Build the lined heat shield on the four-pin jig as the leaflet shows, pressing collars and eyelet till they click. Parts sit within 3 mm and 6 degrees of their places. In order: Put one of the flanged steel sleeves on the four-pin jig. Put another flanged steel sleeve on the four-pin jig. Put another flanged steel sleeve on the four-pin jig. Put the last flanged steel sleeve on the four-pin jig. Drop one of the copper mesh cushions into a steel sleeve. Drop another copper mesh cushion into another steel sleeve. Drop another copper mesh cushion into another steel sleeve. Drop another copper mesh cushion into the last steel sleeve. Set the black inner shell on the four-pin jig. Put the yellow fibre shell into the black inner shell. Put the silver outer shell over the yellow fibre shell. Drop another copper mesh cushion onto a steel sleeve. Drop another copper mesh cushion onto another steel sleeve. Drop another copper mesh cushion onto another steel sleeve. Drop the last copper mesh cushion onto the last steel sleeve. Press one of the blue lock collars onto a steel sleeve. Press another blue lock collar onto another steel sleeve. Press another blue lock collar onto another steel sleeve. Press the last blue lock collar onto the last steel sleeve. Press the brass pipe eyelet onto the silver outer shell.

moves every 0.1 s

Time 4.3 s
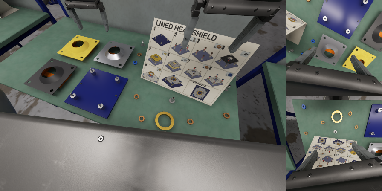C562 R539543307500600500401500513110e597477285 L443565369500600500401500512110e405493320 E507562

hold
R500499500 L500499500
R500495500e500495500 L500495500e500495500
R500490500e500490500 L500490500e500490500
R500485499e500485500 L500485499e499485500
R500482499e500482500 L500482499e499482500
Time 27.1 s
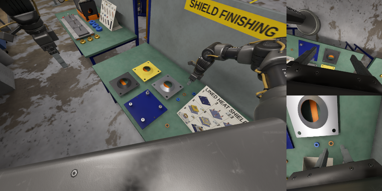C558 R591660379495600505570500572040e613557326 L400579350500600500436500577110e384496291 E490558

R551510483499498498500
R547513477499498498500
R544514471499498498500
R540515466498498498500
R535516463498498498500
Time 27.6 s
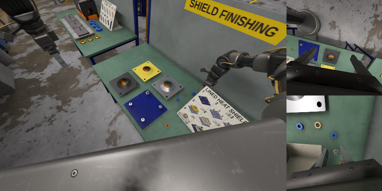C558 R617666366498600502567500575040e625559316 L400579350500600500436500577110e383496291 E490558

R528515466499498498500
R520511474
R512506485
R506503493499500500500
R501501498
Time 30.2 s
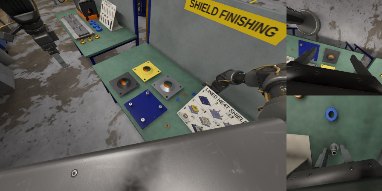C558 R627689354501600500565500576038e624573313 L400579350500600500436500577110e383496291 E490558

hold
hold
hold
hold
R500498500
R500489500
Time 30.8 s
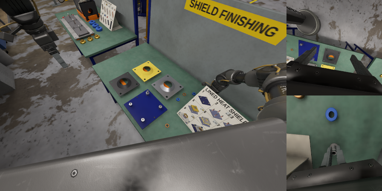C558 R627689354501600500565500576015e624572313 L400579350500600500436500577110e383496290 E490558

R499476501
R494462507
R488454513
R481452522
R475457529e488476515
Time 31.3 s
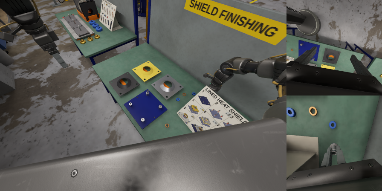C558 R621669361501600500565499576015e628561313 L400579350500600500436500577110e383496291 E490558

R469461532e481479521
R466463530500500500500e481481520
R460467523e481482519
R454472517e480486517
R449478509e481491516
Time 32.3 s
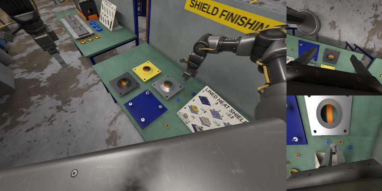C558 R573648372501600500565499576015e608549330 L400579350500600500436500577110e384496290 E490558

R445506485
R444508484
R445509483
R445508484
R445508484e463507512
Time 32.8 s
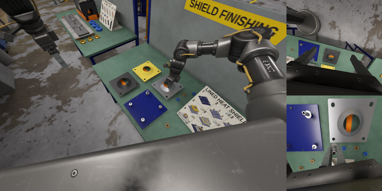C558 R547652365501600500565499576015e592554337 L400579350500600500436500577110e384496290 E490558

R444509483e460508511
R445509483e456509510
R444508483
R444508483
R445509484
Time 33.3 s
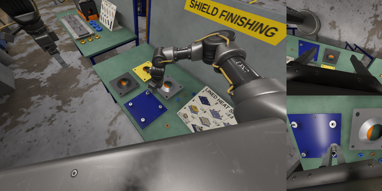C558 R516657356501600500565499576015e570559342 L400579350500600500436500577110e383497291 E490558

R446509484
R445508484
R446508483
R445508483
R446508484
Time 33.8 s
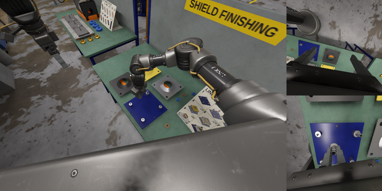C558 R491661349501600500565499576015e544565340 L400579350500600500436500577110e383497291 E490558

R447508484
R458506488
R471504491
R485502495
hold
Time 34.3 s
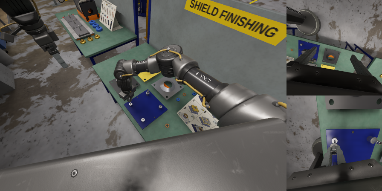C558 R472664343501600500565499576015e525569334 L400579350500600500436500577110e384497291 E490558

hold
R501500500
hold
hold
hold
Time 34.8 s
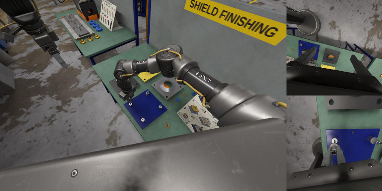C558 R472664343500600500565499576015e525569334 L400579350500600500436500577110e384497291 E490558

hold
hold
R501509501
R501519502
R501523501
R500520500
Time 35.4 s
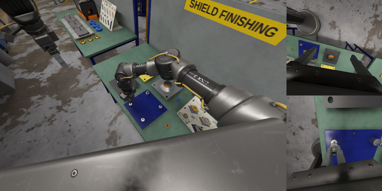C558 R472670344501600500565500576015e524572332 L400579350500600500436500577110e383497291 E490558

R500515500
R500513500
R501513500
R500515499
R500511500
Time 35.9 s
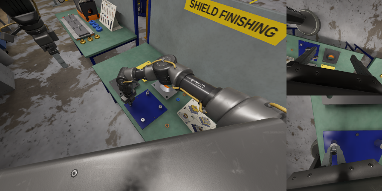C558 R472678344500600500565500576015e522578330 L400579350500600500436500577110e383497291 E490558

R500505500
hold
hold
hold
R500500500500500500517
hold
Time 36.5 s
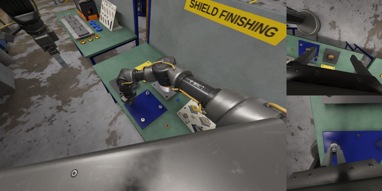C558 R472679344500600500565499576015e522578329 L400579350500600500436500577110e383497291 E490558

hold
hold
hold
hold
R501494500
R501484500
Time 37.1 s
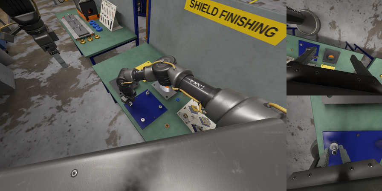C558 R472678344500600500565499576032e522578330 L400579350500600500436500577110e384497291 E490558

R504472498500500500508
R510462494
R521464487
R535477479e538485517
R544490473e544493514
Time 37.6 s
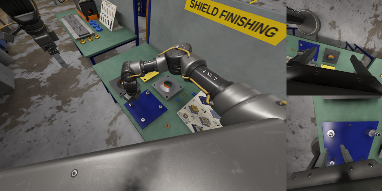C558 R482663337500600501565499576040e534568337 L400579350500600500436500577110e384496291 E490558

R548495471
R547497471499500500500
R547500471e539497506
R547502471e534492505
R547503470e534496503
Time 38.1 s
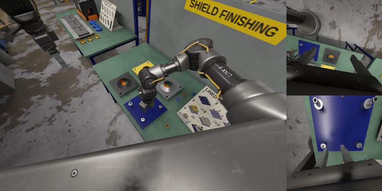C558 R503662324500600501565499576040e555566341 L400579350500600500436500577110e383496290 E490558

R547505470e535504500
R547508470e535510497
R546510471e537512496
R546510471e536514493
R546511471e540518490
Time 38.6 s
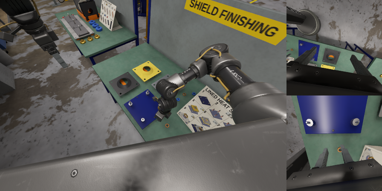C558 R529666308500600500565500576040e573571339 L400579350500600500436500577110e383496290 E490558

R546511471e544521486
R546511471e545519483
R545511472e546516481
R546511471500500500500e549513477
R546510471
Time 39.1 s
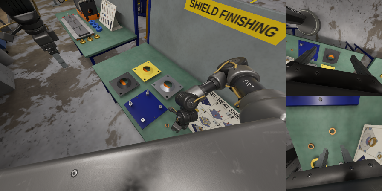C558 R552672293500600500565500576040e596580329 L400579350500600500436500577110e383496290 E490558

R545508470
R544505468
R543501467
R542497466
R535495470
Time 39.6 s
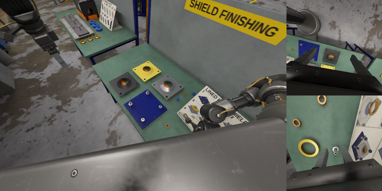C558 R574673276500600500565500576040e626582307 L400579350500600500436500577110e383496290 E490558

R526495477
R515496486
R506498494
R501499498
hold
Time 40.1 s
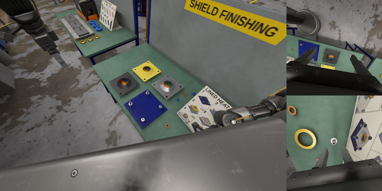C558 R580672271500600500565500576040e638578292 L400579350500600500436500577110e384496290 E490558

hold
R500500500
hold
hold
hold
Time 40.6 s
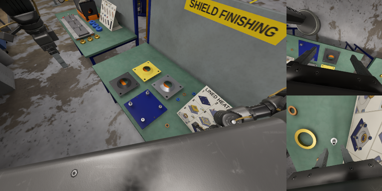C558 R580672271500600500565500576040e638578292 L400579350500600500436500577110e383496291 E490558

hold
hold
R500511499
R500523499
R500531498
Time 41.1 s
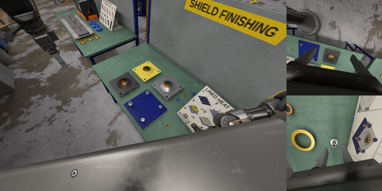C558 R580678271500600500565500576040e638580291 L400579350500600500436500577110e384496291 E490558

R500531499e496514496
R499527500e495513498
R499522501
R499513500
hold
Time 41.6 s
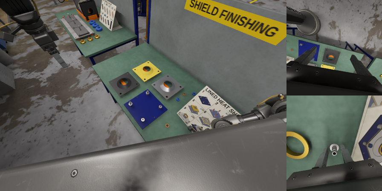C558 R579689271500600500565500576040e636586289 L400579350500600500436500577110e384496290 E490558

hold
R501500500500500500460
hold
R500500500
hold
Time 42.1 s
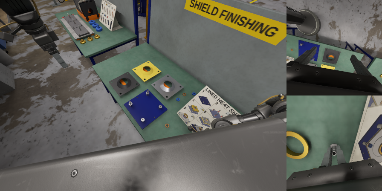C558 R580689271500600500565500576015e636586289 L400579350500600500436500577110e383496290 E490558

hold
hold
R500498499
R500488500
R499476502
R492465511
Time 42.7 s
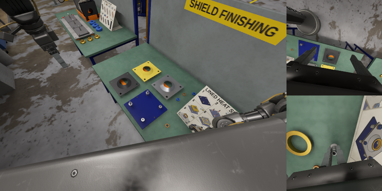C558 R579683271500600500565500576015e637584289 L400579350500600500436500577110e383496291 E490558

R485461521499500500500
R479466534e467487556
R475474544e458486561
R472481548e455484557
R469484548e457483548
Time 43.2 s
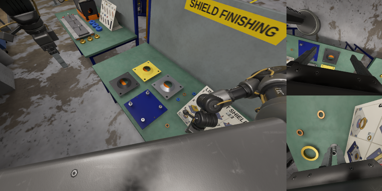C558 R567668290499600499565501576015e623576312 L400579350500600500436500577110e384496290 E490558

R467486546e459482540
R466488545e462484532
R464490546501500500500e464484528
R463492545
R463493546
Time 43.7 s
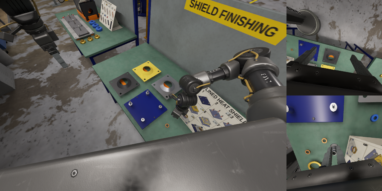C558 R549663314500600500565500576015e604568329 L400579350500600500436500577110e383496291 E490558

R464496545
R464499545
R465501544
R472503535
R481503524
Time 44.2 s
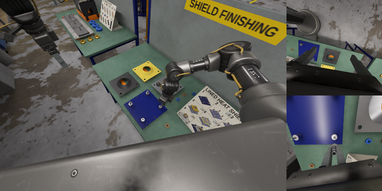C558 R533663335500600499565500576015e588566336 L400579350500600500436500577110e384496290 E490558

R490502513
R496501505
hold
hold
hold
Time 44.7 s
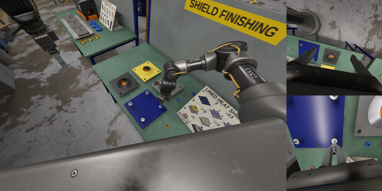C558 R531664337500600500565500576015e585567337 L400579350500600500436500577110e383496291 E490558

hold
hold
R500509500e497504500
R501519500e496510499
R501523500
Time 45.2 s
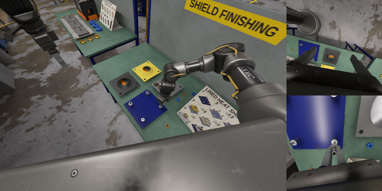C558 R532669337500600500565500576015e584568337 L400579350500600500436500577110e384496291 E490558

R501520501
R500516500
R500513500
R500514499
R500515499
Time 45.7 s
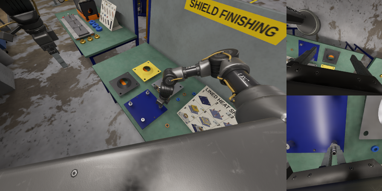C558 R532677337500600500565500576015e583574336 L400579350500600500436500577110e384496290 E490558

R500510500
R500505500
hold
hold
hold
R500500500500500500517
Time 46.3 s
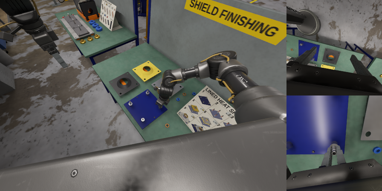C558 R532679337500600500565500576015e583576335 L400579350500600500436500577110e384496291 E490558

hold
hold
hold
R500494500
R500483500
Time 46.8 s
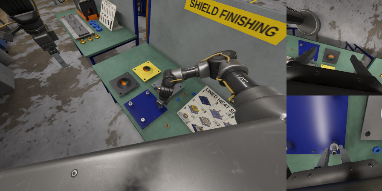C558 R532678337500600500565500576032e583576335 L400579350500600500436500577110e384496290 E490558

R503470502500501500508
R509460504500503500500
R519458509499507500500
R532466515499513499500
R542473520498518499500
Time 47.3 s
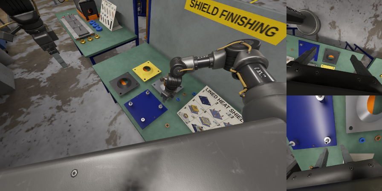C558 R539661341500600500572500569040e593564336 L400579350500600500436500577110e384496291 E490558

R546477522498520499500e536478488
R546478522498520500500e535479486
R546479522499520500500e533480485
R546479522499519499500e529484485
R546478522499519499500
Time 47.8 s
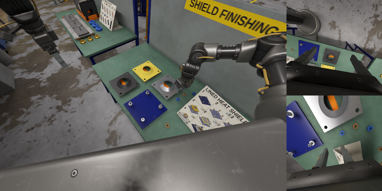C558 R565648353500600497593501537040e610554328 L400579350500600500436500577110e384496290 E490558

R546478520498519499500
R545481517498519499500e518481488
R544483514499519499500e518482488
R543485510499520499500e517489486
R543488504499519499500e519494484
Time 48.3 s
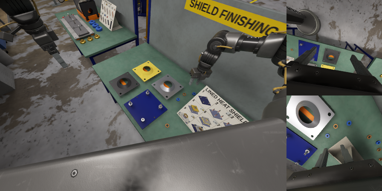C558 R588639360499600494600501503040e620546321 L400579350500600500436500577110e384496290 E490558

R542490500499519499500e518493484
R542492496499519500500e519491482
R542495491499520500500e519494480
R541498487499520500500e522498477
R539500482499519501500
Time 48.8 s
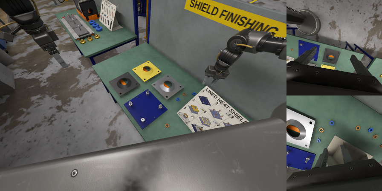C558 R609637356497600493595501469040e631544311 L400579350500600500436500577110e383497290 E490558

R538503477499519501500
R539505472499519501500
R538508468499519501500
R537510464499519501500
R536512461499520501500
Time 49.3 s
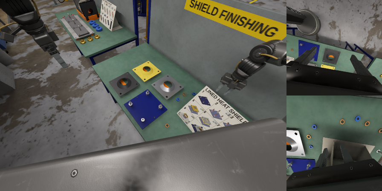C558 R628641340492599493579502439040e643547293 L400579350500600500436500577110e383497291 E490558

R536512460499519501500
R536513458499519501500
R536513459499519501500
R536513458499520501500
R536512459499520501500
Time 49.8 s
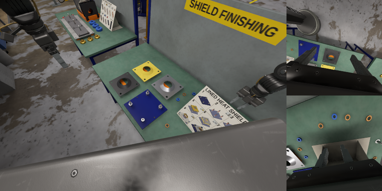C558 R646648319488599495553502415040e652551271 L400579350500600500436500577110e383497291 E490558

R536512459499519501500
R536513460499519501500e505505465
R535513459499519501500e503504466
R534513459499519501500e502505469
R531512459499519501500
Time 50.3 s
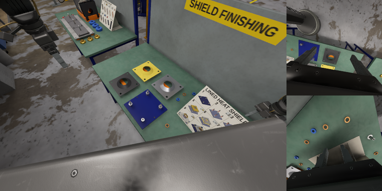C558 R662653300485599498525501403040e654552253 L400579350500600500436500577110e383496290 E490558

R527513459499520500500
R522513458499520500500
R517513458499519501500
R512512458500519501500e497507466
R507512459500519501500e496508465
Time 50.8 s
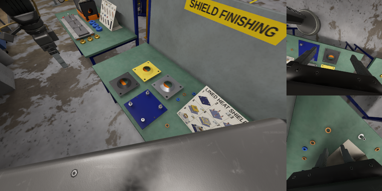C558 R673660277483599502487500401040e654554238 L400579350500600500436500577110e383496290 E490558

R501512459500520501500e494508462
R495512459500519501500e491508459
R490512458500519501500e488510455
R485512459501519501500
R480512459501519501500
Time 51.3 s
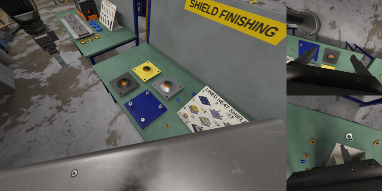C558 R669667256483598509454500411040e648559217 L400579350500600500436500577110e383496290 E490558

R476512459500519501500
R476510465500517501500
R480508474501513501500
R487504484501508501500
R493502492
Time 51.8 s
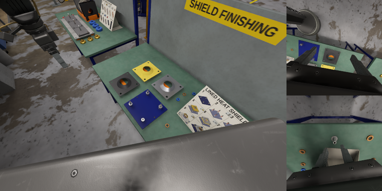C558 R659671242484598514435500424040e639563199 L400579350500600500436500577110e384496291 E490558

hold
hold
hold
hold
hold
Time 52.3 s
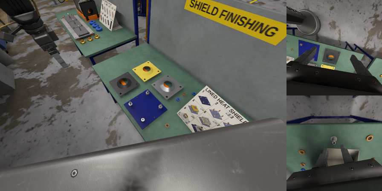C558 R659671242484598513435500424040e639562198 L400579350500600500436500577110e383496291 E490558

hold
hold
R499507501
R498515502
R497524503
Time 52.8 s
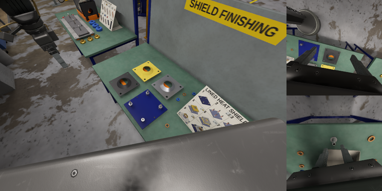C558 R658674242484598514435500424040e639565198 L400579350500600500436500577110e384496291 E490558

R497527503e498523506
R497527503
R498524502
R499519501
R499515501
